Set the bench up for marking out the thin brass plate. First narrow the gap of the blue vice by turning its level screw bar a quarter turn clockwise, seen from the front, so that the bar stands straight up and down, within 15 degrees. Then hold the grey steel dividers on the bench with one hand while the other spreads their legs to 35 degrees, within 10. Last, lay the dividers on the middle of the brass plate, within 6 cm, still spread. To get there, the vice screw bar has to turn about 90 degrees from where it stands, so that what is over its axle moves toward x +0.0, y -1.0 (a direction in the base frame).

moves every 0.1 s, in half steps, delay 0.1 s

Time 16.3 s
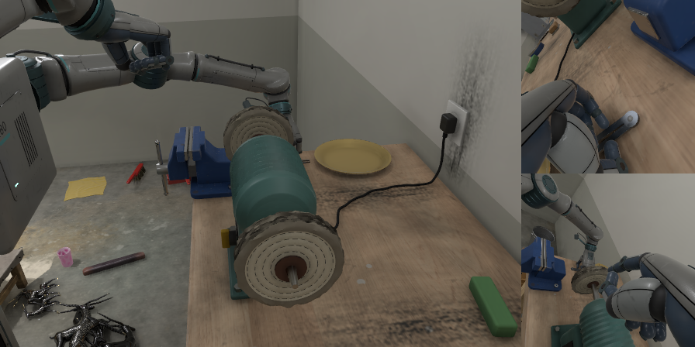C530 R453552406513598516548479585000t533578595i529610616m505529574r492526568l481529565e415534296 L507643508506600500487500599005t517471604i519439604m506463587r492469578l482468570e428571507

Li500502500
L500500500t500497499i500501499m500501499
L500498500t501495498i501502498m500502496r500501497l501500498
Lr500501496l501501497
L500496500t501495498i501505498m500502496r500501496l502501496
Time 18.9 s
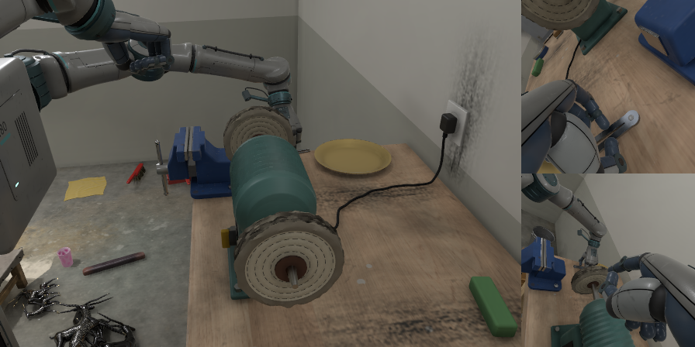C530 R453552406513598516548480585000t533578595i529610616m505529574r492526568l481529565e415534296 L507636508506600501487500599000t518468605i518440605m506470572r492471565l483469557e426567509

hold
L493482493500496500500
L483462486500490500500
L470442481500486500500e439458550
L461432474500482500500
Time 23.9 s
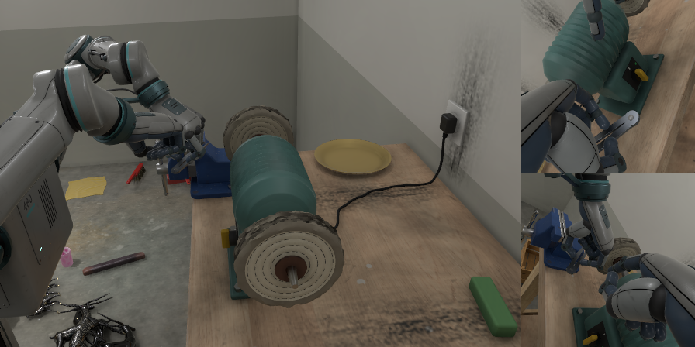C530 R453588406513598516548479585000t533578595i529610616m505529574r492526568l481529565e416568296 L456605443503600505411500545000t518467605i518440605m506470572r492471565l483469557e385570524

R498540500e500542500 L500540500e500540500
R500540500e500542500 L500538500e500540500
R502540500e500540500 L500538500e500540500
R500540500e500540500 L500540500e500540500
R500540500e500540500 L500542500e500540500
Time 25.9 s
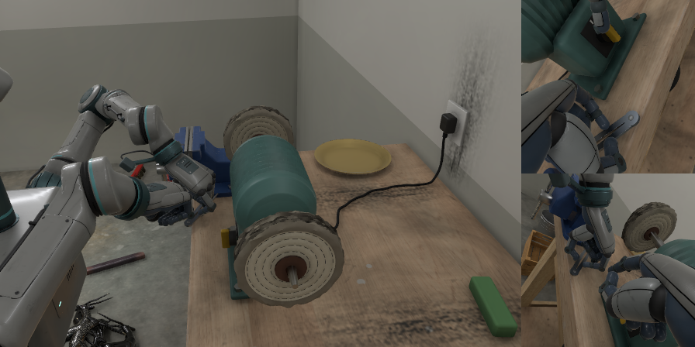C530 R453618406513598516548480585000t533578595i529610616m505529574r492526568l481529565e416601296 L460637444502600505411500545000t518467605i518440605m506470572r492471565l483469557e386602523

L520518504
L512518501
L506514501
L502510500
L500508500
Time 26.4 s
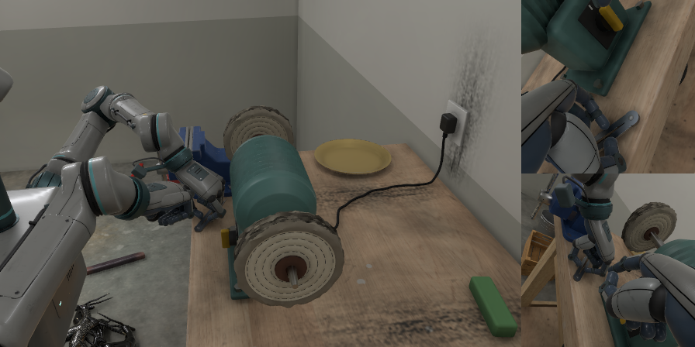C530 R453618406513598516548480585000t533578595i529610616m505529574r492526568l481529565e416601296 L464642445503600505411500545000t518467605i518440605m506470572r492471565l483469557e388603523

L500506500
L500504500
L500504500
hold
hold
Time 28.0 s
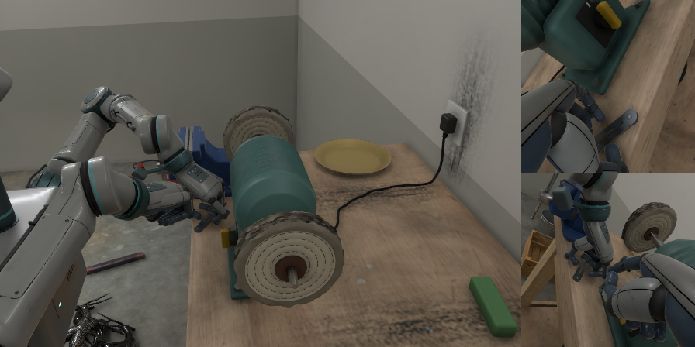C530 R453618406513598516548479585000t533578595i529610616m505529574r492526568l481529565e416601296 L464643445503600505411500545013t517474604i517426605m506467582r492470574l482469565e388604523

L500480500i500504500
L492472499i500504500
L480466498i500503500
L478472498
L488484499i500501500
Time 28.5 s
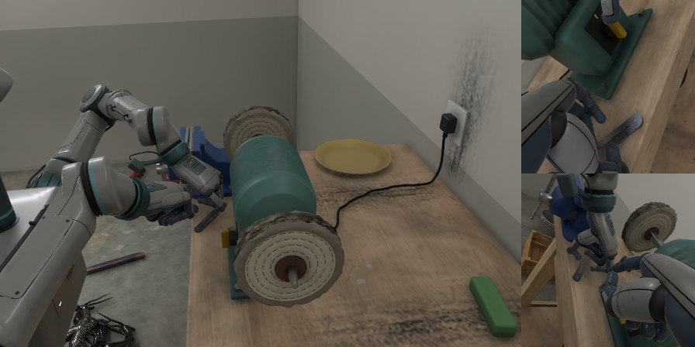C530 R453618406513598516548479585000t533578595i529610616m505529574r492526568l481529565e416601296 L462637445503600505410500545013t517475604i517430605m506464586r491469579l482468570e387602523

hold
hold
hold
R501508510 L495496508506498499500t498512504i498489503
R502518520502498498500 L492492515512494497500t498517513i497482513e498498498
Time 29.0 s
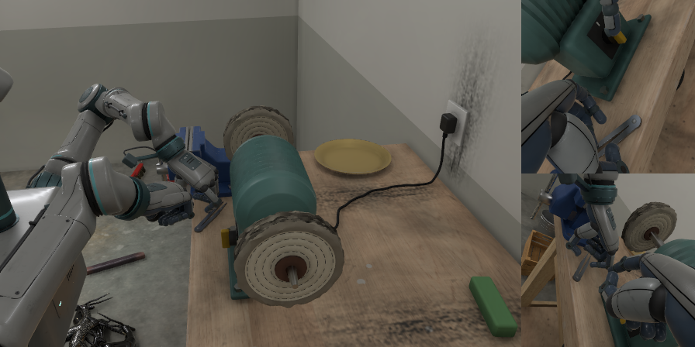C530 R453618406513598516548480585000t533578595i529610616m505529574r492526568l481529565e416601296 L460635444503600505410500545012t517474604i517430605m506464586r491469579l482468570e386602523

R503528528 L490490523518492498500t497530517i497472513e502498498
R506532535502500498500 L487488527523492496500t499526513i500478509e503494494
R506538543504500498500 L487488529526490497500t501518505e504492496
R505542547504500498500 L487492531526490497500t502508501i501493499e506494497
R507540545504500496500 L487498527524492497500e500492496
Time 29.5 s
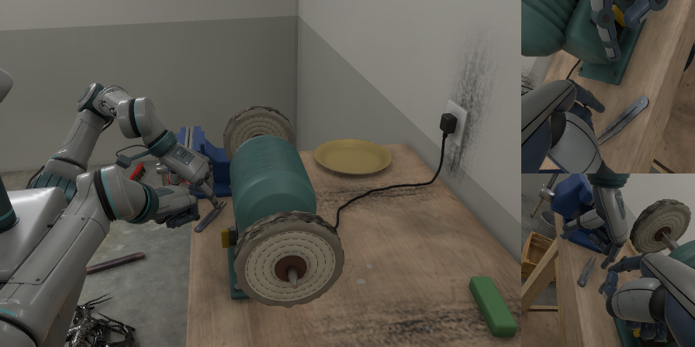C530 R454626415514597518547477585000t533578595i529610616m505529574r492526568l481529565e420598300 L457632451505597523407496538060t515507622i515400619m506464586r491469579l482468570e386601522

R506540541504500496500 L489502525521492496500i500498499e496492496
R503536530 L492502519516494498500t498500500e500496498
R501532524 L493502513512496499500e504498498
R502528518 Le504500498
R503522514 L500502502502498500500
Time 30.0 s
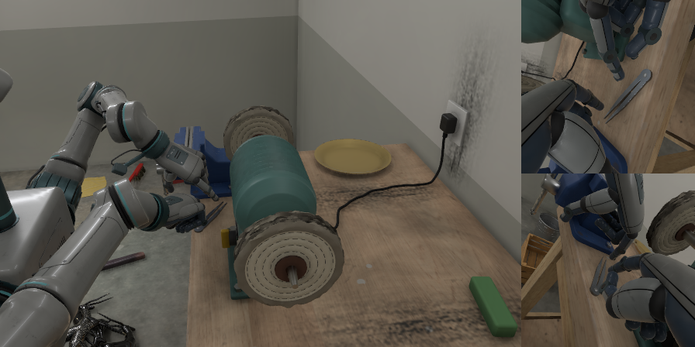C530 R456636425515597520547475585000t533578595i529610616m505529574r492526568l481529565e426593307 L455632458505592540405492531064t515510622i515397618m506464586r491469579l482468570e386600522

hold
hold
R500500500
hold
hold
hold
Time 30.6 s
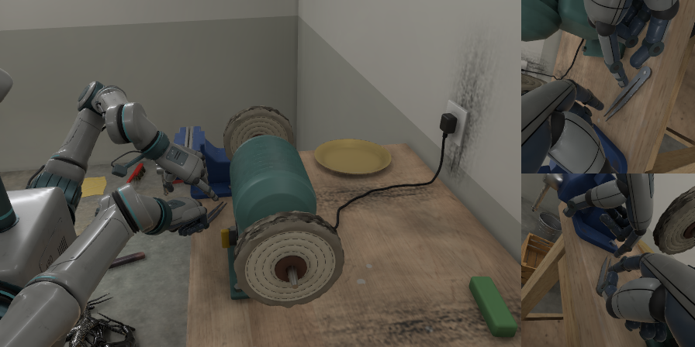C530 R456639427515597521547474584000t533578595i529610616m505529574r492526568l481529565e427593309 L455632458505591540405492530064t515510622i515397618m506464586r491469579l482468570e387599522

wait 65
R500510502 L500508500
R500520504 L500516500
R500524502 L500520500
R500526502 L500518500
R500524500 L500518500
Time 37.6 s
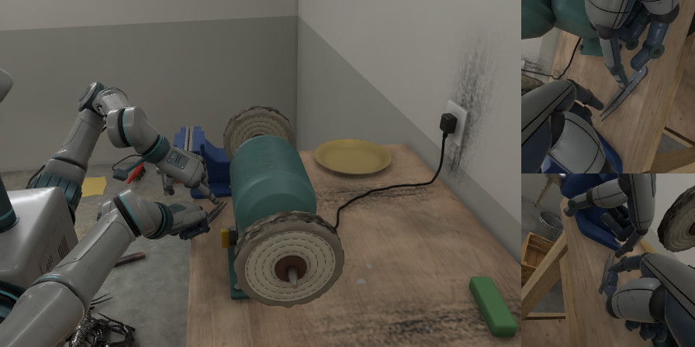C530 R456642427515597521547474584000t533578595i529610616m505529574r492526568l481529565e428593310 L455635458505591540405492530064t515510622i515397618m506464586r491469579l482468570e387600522

R500520500 L500520500
R500516500 L502520500
Ri500497502 L504516500
Ri500495502 L510512497
L519510494i502500501
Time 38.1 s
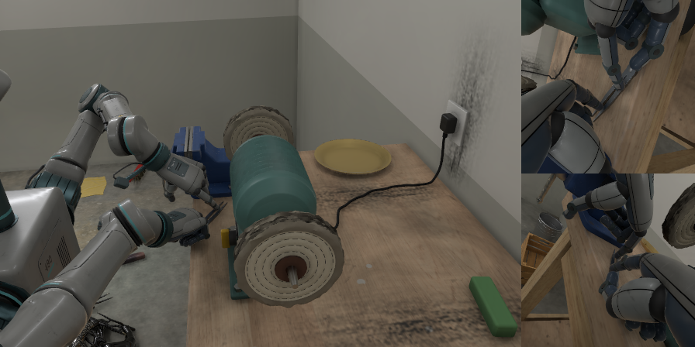C530 R456645427516596522547473584000t533578595i529615614m505529574r492526568l481529565e429594310 L455639458506591540405493530064t515510622i513397618m506464586r491469579l482468570e387602523

Ri500495502 L523510490i504501501
Ri500493503 L522510486
L520508484i505500501
Ri500492503 L520508484
Ri500491504 L518508482i506499500
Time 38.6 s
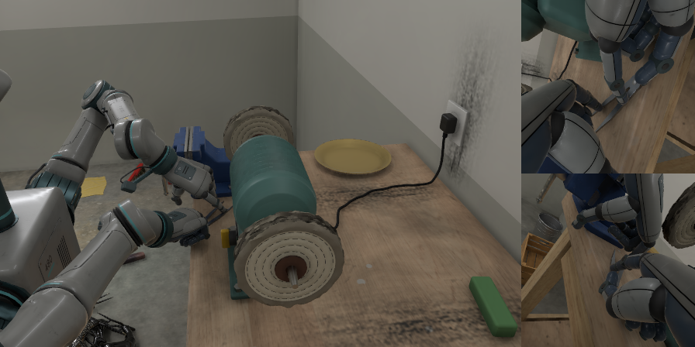C530 R456645427516596522547473584000t533578595i529615613m505529574r492526568l481529565e429594310 L459639455506591540405494529064t515510622i513398618m506464586r491469579l482468570e391598520

L516508482i506499500
Ri500489505 L516508482i507499500
Ri500490504 L514508481
Ri500489504 L507504489i507499500
Ri500488505 L503500494i506501501e510502497
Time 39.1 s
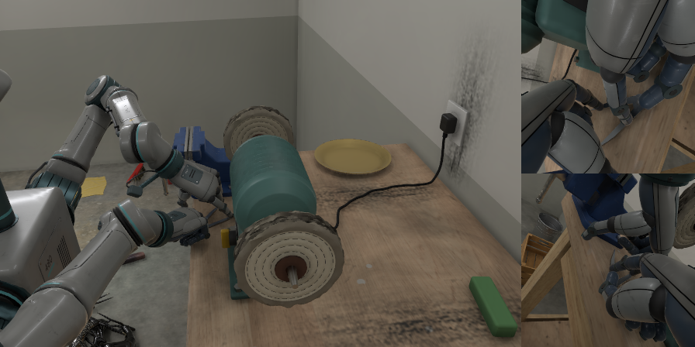C530 R456645427516596523547472584000t533578595i529614614m505529574r492526568l481529565e429594310 L463639450506591540405494529064t515510622i515397618m506464586r491469579l482468570e396594516

L500496498i505503501e506502501
L500490500i503505502
Ri500487505 L500474500i502506502
L502462500i499504501
Ri499487505 L502472500i496497499
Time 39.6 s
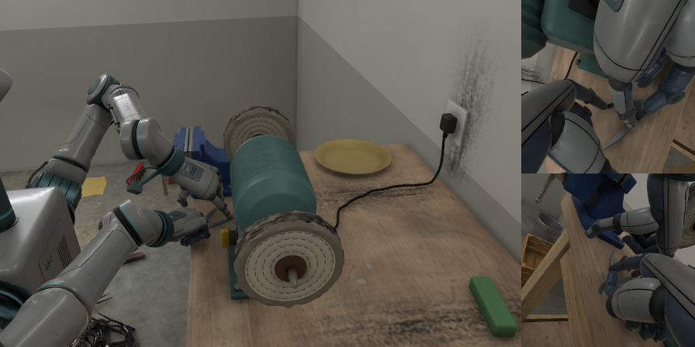C530 R456645428516596523547472584000t533578595i530613614m505529574r492526568l481529565e429594310 L463636450505591540405492529062t515510622i520401620m506464586r491469579l482468570e396593515

Ri499487505 L500490500i496495499
Ri499486505
hold
Li499499500
Ri499485505
Ri498485505 L502502500
L504502500
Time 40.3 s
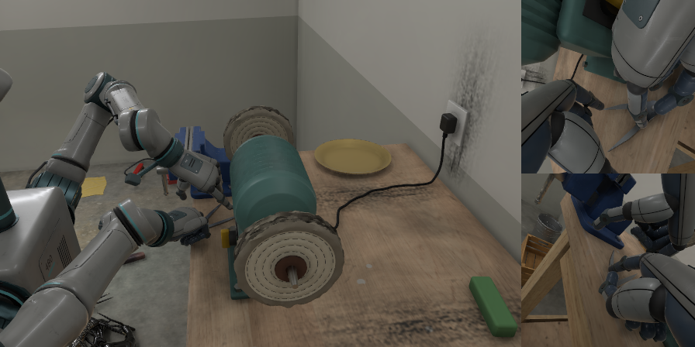C530 R456645428516596523547472584000t533578595i530612615m505529574r492526568l481529565e429593310 L463632450505591540405492530064t515510622i516397619m506464586r491469579l482468570e396591514

Ri498485505
Ri498484505
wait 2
R502506500 Lt500488500i500511503
R504502504
R504496504 Lt500489500i500510503
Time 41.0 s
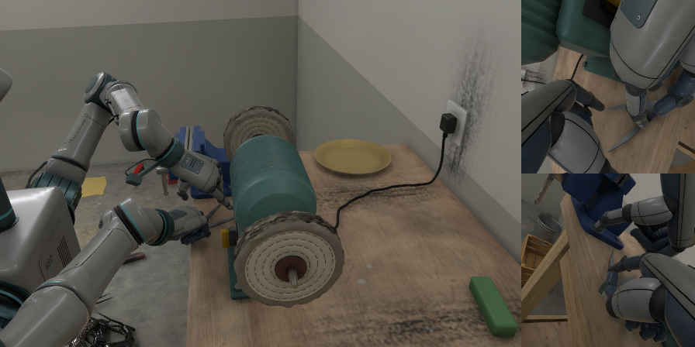C530 R456644428516596523547472584000t533578595i529609616m505529574r492526568l481529565e429593310 L464632450505591540405492530056t515504622i515402620m506464586r491469579l482468570e396591514

R504490504 Lt500492496i499507498
R502484502 Lt500490488i500513487
R500478498 Lt500490487i501513484
R495474485i500501500 L498500496498494498500t501490488i502510486
R491470469i501508498 L499502494496486498500t502488491i502509493
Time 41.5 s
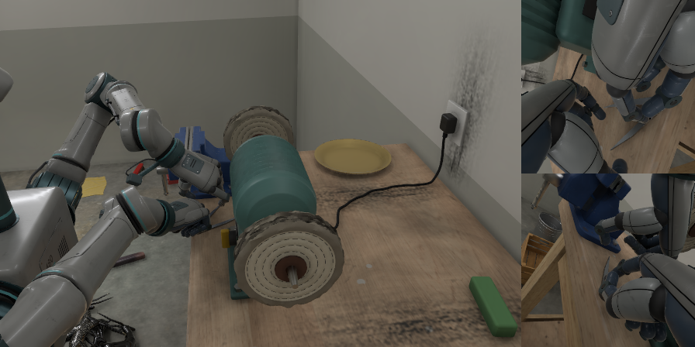C530 R457640428515597521547474584000t533578595i527596620m505529574r492526568l481529565e428591311 L464632450505591540405492529030t515487611i516420609m506464586r491469579l482468570e396592514

R487464448i501511497e469534451 L497504490494478497500t502488495i501509498
R487460430i501510497 L495506485490472495500t500497498i500502499
R491460417498496502500i501507497 L495506485491468493500t500495498i500504498m500501498r500501497l500500498
R495462411496494504500 L495504485490468495500t500501500i500501500m500500501r500500499l500500501
R498462407496494504500 L497506486490468495500t500498499i500505499m500500499r500500498l501500500e505474474
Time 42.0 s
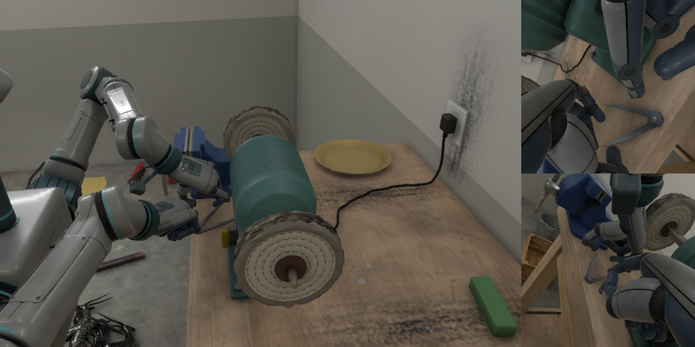C530 R454630411515597521546475585000t533578595i529609616m505529574r492526568l481529565e419601297 L463634446500594534400498506015t517476604i517428604m506464586r491469578l482468569e396586510

R500462407496496502500 L497506486490470495500t500498500i500502501m500499501r500499501l500499502e507478475
R500462405496496502500 L495506485488468495500t500498499i500502499r500500499e508480477
R500464407496494502500 L495504485490468495500t501499500i500500501r501500500e512484477
R499470417496494502500 L497504490490470495500t500499499i500502499r500501499e508484477
R499474430496496502500 L499504492490470495500t501500500i500500501e500480476
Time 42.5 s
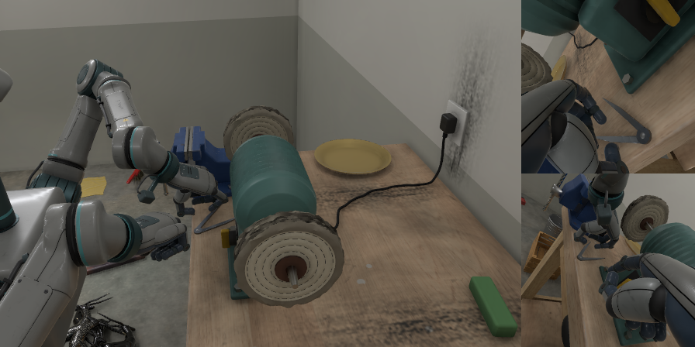C530 R453620386513597519542477588000t533578595i529610615m505529574r492526568l481529565e407619286 L461635442496597524403502476012t517474604i517431605m506464586r492468578l482467570e398580503

R500478444496498502500 L497504494490468495500e504484476
R500484458498498502500 L497504492490468495500t500500501e510490481
R502490476498498502500 L499504492490468495500e506488479
L499504494490468495500e499482476
L497502494490470495500
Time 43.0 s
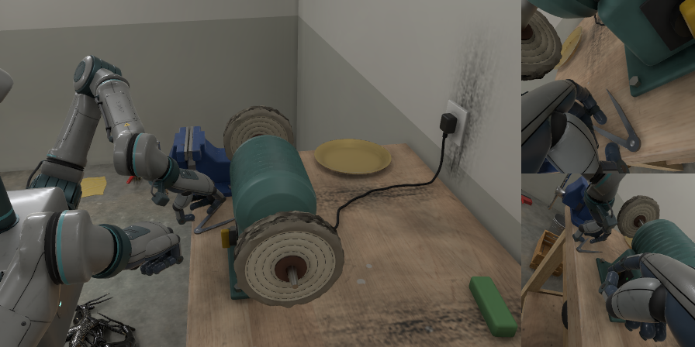C530 R453616374512598518540479589000t533578595i529610615m505529574r492526568l481529565e403625284 L461636440495599513415503448012t517474604i517431606m506464586r491469578l482467570e399576497

L497502494490470495500
L499502494490472495500
L498502496492476497500
R500500500 L498502498494482497500
L498502498496486498500
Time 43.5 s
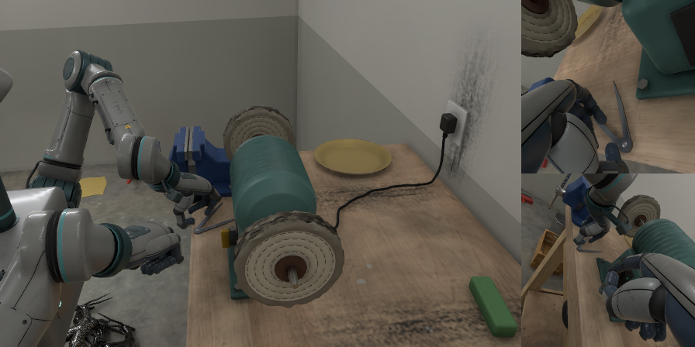C530 R453616375511598517540479589000t533578595i529610615m505529574r492526568l481529565e403624285 L460637438497600504429501429011t517474604i517431606m506464586r491469578l482467570e397571490

hold
hold
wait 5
L498500500
Le504504504
hold
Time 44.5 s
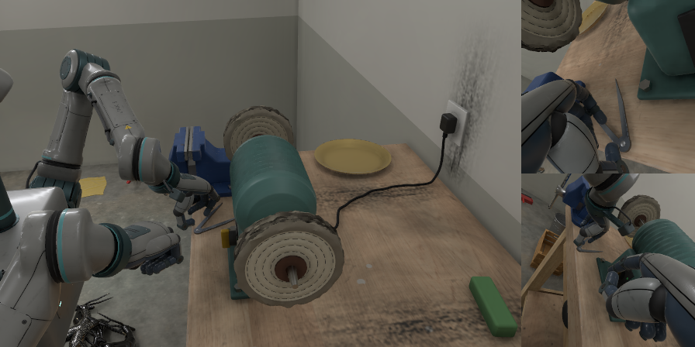C530 R453616375511598517540479589000t533578595i529610615m505529574r492526568l481529565e403624285 L460637438498600502434500425011t517474604i517431606m506464586r491469578l482467570e396570488

hold
L499516494
L497530490500498500500
L499530492
L498522498
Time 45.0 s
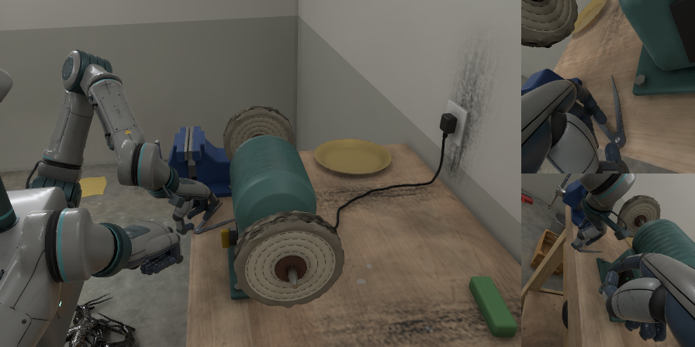C530 R453616375511598517540479589000t533578595i529610615m505529574r492526568l481529565e403624285 L459640437498600503434501425011t517474604i517431606m506464586r491469578l482467570e398570487

L498514500
hold
L500504500
Li500499500
Lt500495500i500504500
hold
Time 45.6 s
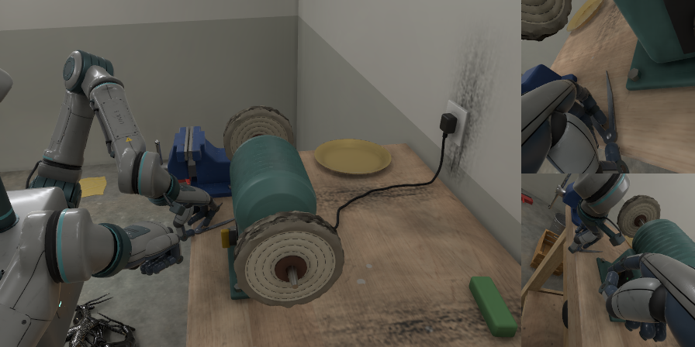C530 R453616375511598517540479589000t533578595i529610615m505529574r492526568l481529565e403624285 L459643436498600503435501424011t517474604i518431605m506464586r491469578l482467570e399570486

hold
Lt500502500i500504500
Li501504500
Li501504500
Li501504500
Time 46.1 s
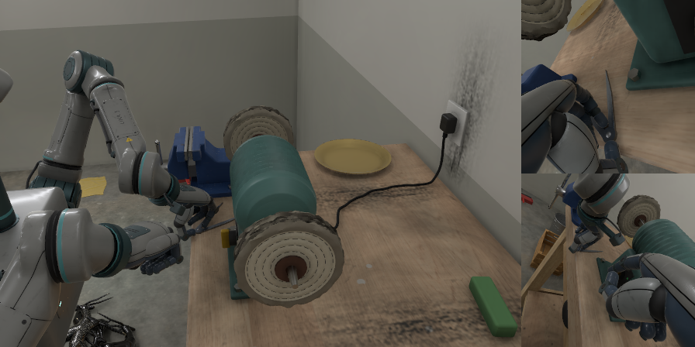C530 R453616375511598517540479589000t533578595i529610615m505529574r492526568l481529565e403624285 L459643436498600503435501424006t517471604i518436604m506464586r491469578l482467570e399570486

Li500504499
Li500504499
Li500504499
Li500504500
Li500504500
Li501504499
Li501505498
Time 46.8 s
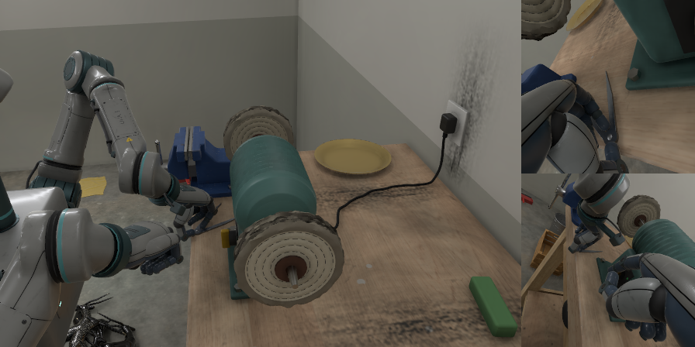C530 R453616375511598517540479589000t533578595i529610615m505529574r492526568l481529565e403624285 L459643436498600502435500424005t517473605i519443604m506464586r491469578l482467570e399570487

Lt500498499i500501499
Lt501495498i501504497m500501499r500500498l501500499
L500500500m500501497r500501497l501501497
L500498500t501495498i501505497m500502496r500501496
L500498502t500496498m500502496r500501496l501501497
L500496500i501506497m500502496r500501496l501501497
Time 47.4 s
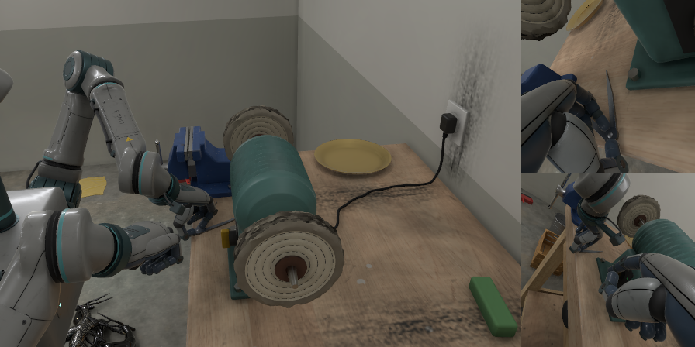C530 R453616375511598517540479589000t533578595i529610615m505529574r492526568l481529565e403624285 L459643436498600502435500424001t519470605i519443604m506465583r491470575l482468567e399570487

L500494500t499496497m500501496r500501496l501500497e501504506
L500490500e501504506
L500488500t499495496i501508495m500501496r500500496l501500497e498500504
L500486500e494496501
L500484500t500494496i502510493m500501496r500500496l501500497
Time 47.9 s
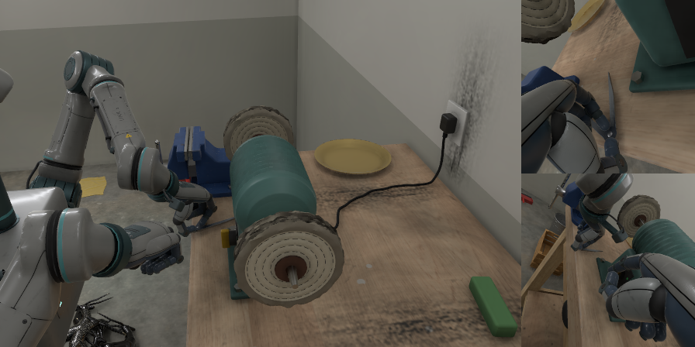C530 R453616375511598517540479589000t533578595i529610615m505529574r492526568l481529565e403624285 L459641436498600502434500424000t518468605i519442605m507467578r492471571l482469563e398571487

L500480500
L500480500t500494496i503512493m500500497r500500496l501500498
L500488500
Lt500493495i503513491m500500497r500500496l501500498
hold
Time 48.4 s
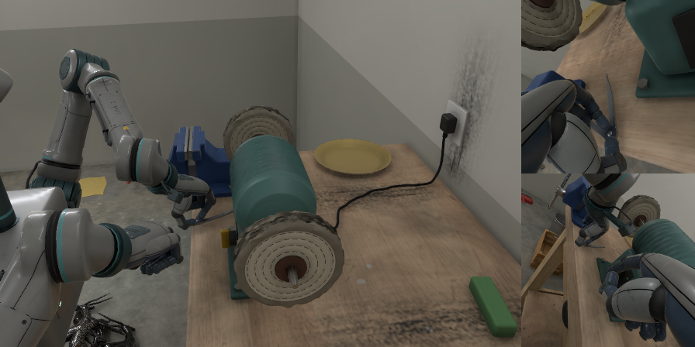C530 R453616375511598517540479589000t533578595i529610615m505529574r492526568l481529565e403624285 L459637436498600502435500424000t519467605i519441605m507467574r492471567l483469559e396570487

Lm500500497r500500496l501500499
Lm499503499
Li502510493
hold
Lm500502502
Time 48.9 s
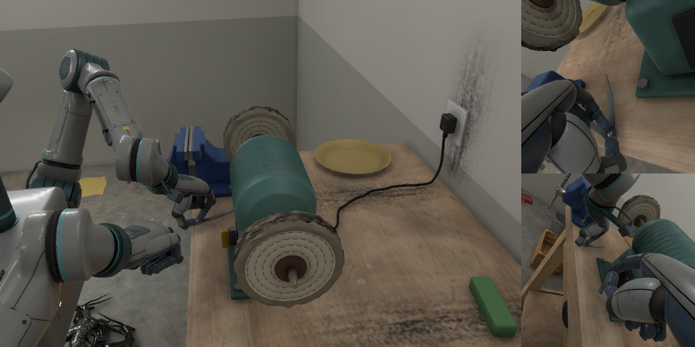C530 R453616375511598517540479589000t533578595i529610615m505529574r492526568l481529565e403624285 L459637436498600502435500424000t519467605i519441605m506470571r492471564l483469557e396570487

hold
Lm500501502
hold
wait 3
L492486497
L482474496502500500500
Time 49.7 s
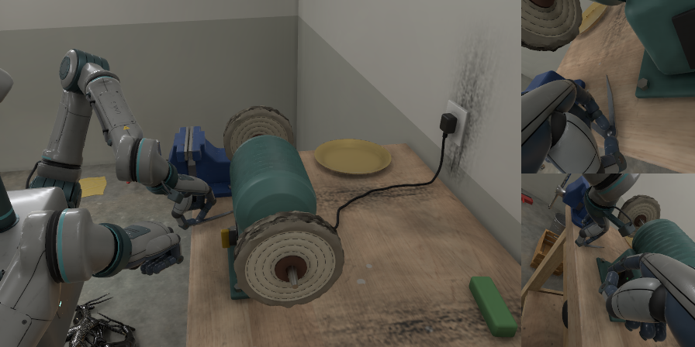C530 R453616375511598517540479589000t533578595i529610615m505529574r492526568l481529565e403624285 L459637436498600502435500424000t519467605i518440605m506471574r492471564l483469557e396570487

L469472491e477490494
L461478484504500498500e483494494
L461484484e492496495
L467488485502498500500e490496495
L481494492
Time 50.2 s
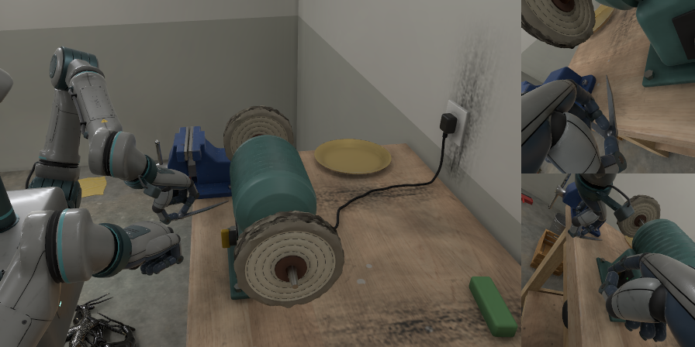C530 R453616375511598517540479589000t533578595i529610615m505529574r492526568l481529565e403624285 L450630433499600505435503424000t519467605i518440605m506471574r492471564l483469557e391568486

hold
hold
hold
R500498500 L500496500
R500490500e500490500 L500488500e500488498
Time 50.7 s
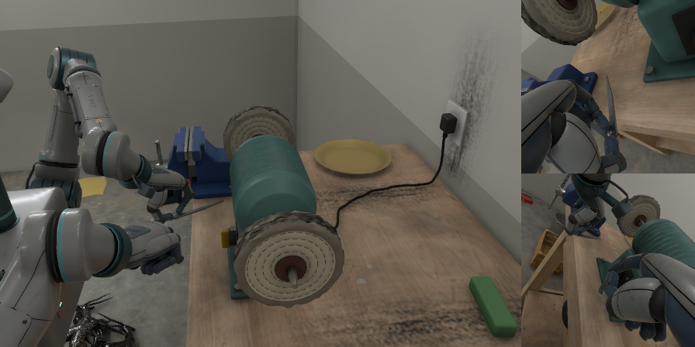C530 R453616375511598517540479589000t533578595i529610615m505529574r492526568l481529565e403624285 L449630433498600505435503424000t519467605i518440605m506471574r492471564l483469557e390567486

R500476500e500476500 L500478500e502474498
R500466500e498466500 L500468500e502464498
R498458500e500458500 L500458500e500460498
R498448500e502452502 L500446500e496456498
R500450500e502452502 L500448500e496456498
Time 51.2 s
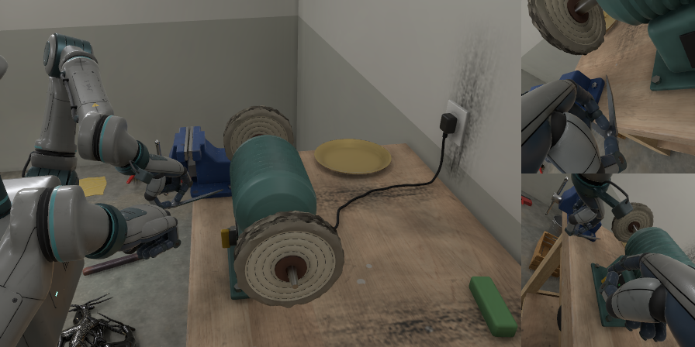C530 R453607375511598517540479589000t533578595i529610615m505529574r492526568l481529565e403617285 L449621432498600505435502424000t519467605i518440605m506471574r492471564l483469557e390560485

R500456500e502456500 L500456500e498458498
R502458500e500460500 L500460500e500458498
R502458500e500458500 L500458500e500458500
R500458500e500458500 L500456500e500458500
R498458500e500458500 L500456500e500458500
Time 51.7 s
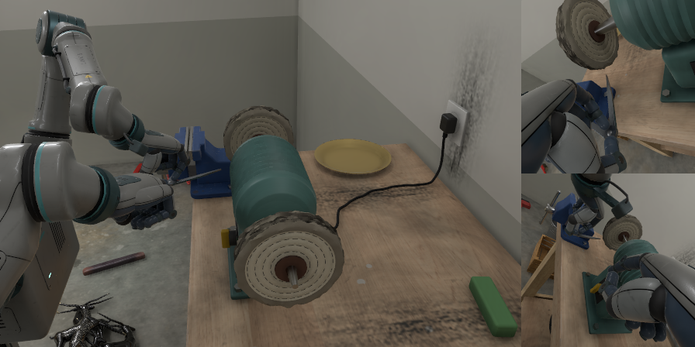C530 R453595375511598517540479589000t533578595i529610615m505529574r492526568l481529565e404605285 L449609432498600505435503424000t519467605i518440605m506471574r492471564l483469557e390549485

R500458500e500458500 L500456500e500458498
R500462500e500460500 L500462500e502460498
R500462500e498462500 L500464500e502460498
R500460500e500460500 L500460500e500458498
R500458500e500458500 L500456500e500458500
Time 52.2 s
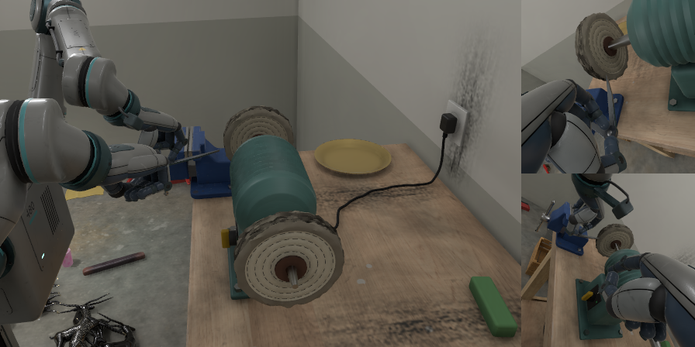C530 R453583375511598517540479589000t533578595i529610615m505529574r492526568l481529565e404594285 L449598432498600505435502424000t519467605i518440605m506471574r492471564l483469557e390538485

R500458500e500458500 L500456500e500458500
R500456500e500458500 L500458500e500458500
R500462500e498460500 L500462500e502458498
R500470500e496466498 L500470500e506460501
R500478500e496476498 L500478500e506470501
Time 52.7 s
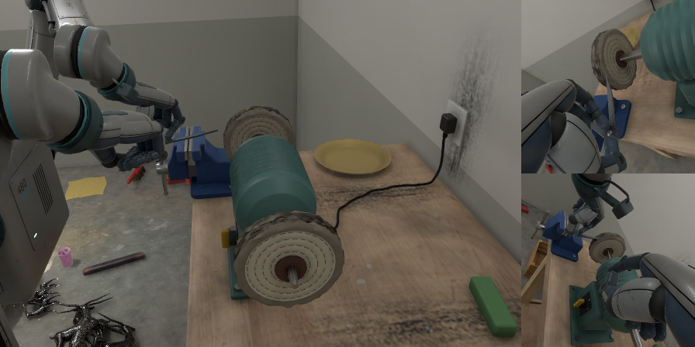C530 R453573375511598517540479589000t533578595i529610615m505529574r492526568l481529565e404582285 L449587432498600505435503424000t519467605i518440605m506471574r492471564l483469557e390526485

hold
hold
hold
hold
hold
L500494516
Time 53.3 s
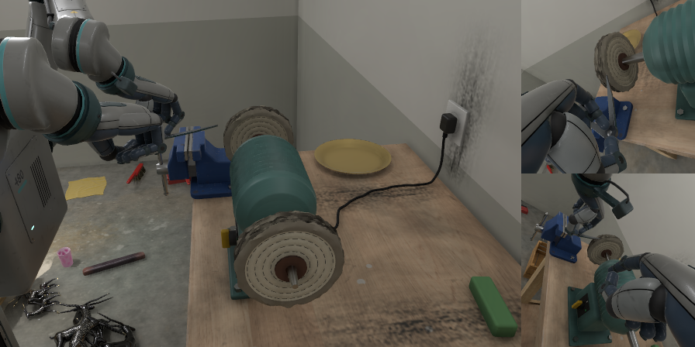C530 R453571375511598517540479589000t533578595i529610615m505529574r492526568l481529565e403579285 L449585432498600505435503424000t519467605i518440605m506471574r492471564l483469557e391522485

L500488536e496516538
L502480561e496530562
L504474577e485536569
L507474583e484544573
L511476586502502500500e491554571
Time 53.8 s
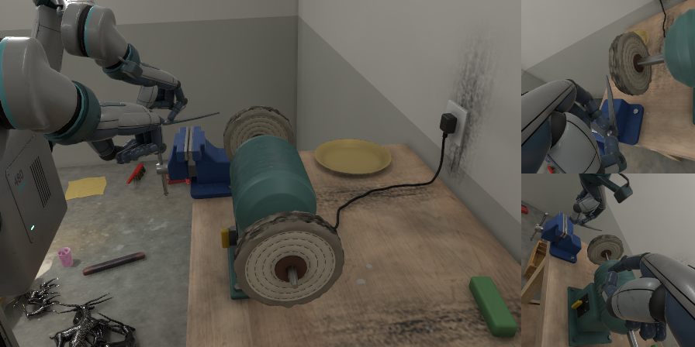C530 R453571375511598518540479589000t533578595i529610615m505529574r492526568l481529565e403579285 L449581444498600504435502424000t519466605i518440605m506471574r492471564l483469557e388528497

R500500498 L524488583e498554562
L538498578502502500500e503552551
L547508573502504500500e510552543
L553516570502506500500
L555520566
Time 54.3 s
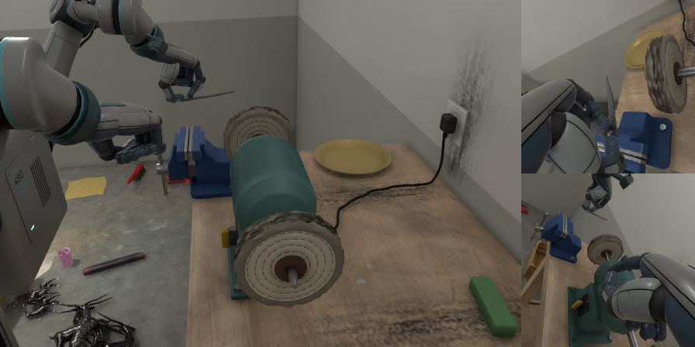C530 R453571375511598518540479589000t533578595i529610615m505529574r492526568l481529565e403580285 L457579466498600505433502426000t519466605i518440605m506471574r492471564l483469557e388543514

L556520564502504498500
L558520564500506498500
L560520563500506498500
L564524557500506498500
L569526547502508498500
